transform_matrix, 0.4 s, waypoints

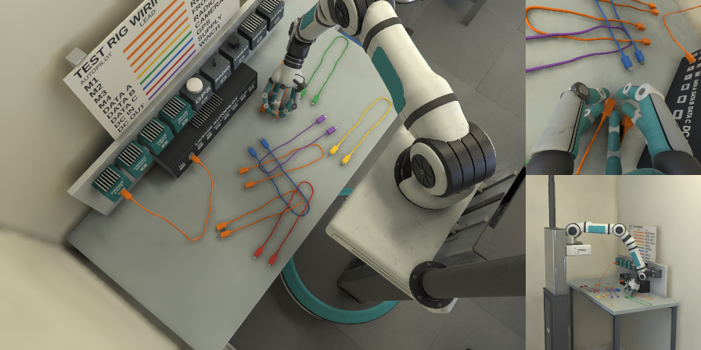R 499 -84 877, -20 73 -65, 97 6 -23, 30, tips 0 -23 146, 22 -7 146, 13 18 147, -12 20 147, -21 -8 147. Base. Camera 192 420 2126, 16 -24 -96, -79 -61 2
matrix: 0.132 0.971 -0.202 0.499 0.683 0.059 0.728 -0.084 0.719 -0.234 -0.655 0.877; gripper: 0.030; thumb: 0.000 -0.023 0.146; index: 0.022 -0.007 0.146; middle: 0.013 0.018 0.147; ring: -0.012 0.020 0.147; little: -0.021 -0.008 0.147
base: 0.000 0.000 0.000

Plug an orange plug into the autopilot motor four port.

matrix: 0.132 0.971 -0.202 0.499 0.682 0.059 0.729 -0.084 0.720 -0.234 -0.654 0.875; gripper: 0.000; thumb: 0.000 -0.008 0.138; index: 0.000 0.000 0.134; middle: 0.000 0.001 0.134; ring: -0.001 0.000 0.134; little: -0.001 0.000 0.134
